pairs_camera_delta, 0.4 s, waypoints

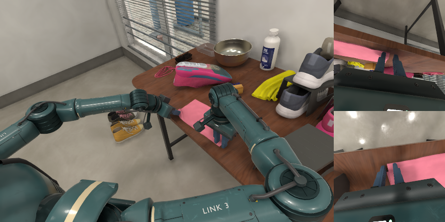R 188 108 688, 16 73 67, -64 -44 63, 20. L 35 1 840, 63 19 75, -63 -44 64, 21. Camera 579, -16 -73 -66

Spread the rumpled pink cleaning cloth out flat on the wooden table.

R: position x=-2 y=+1 z=+6 rotation rx=-0.7 ry=+0.0 rz=+0.3 grip=-11 | L: position x=+5 y=+6 z=+1 rotation rx=-0.5 ry=-0.9 rz=+0.9 grip=-10
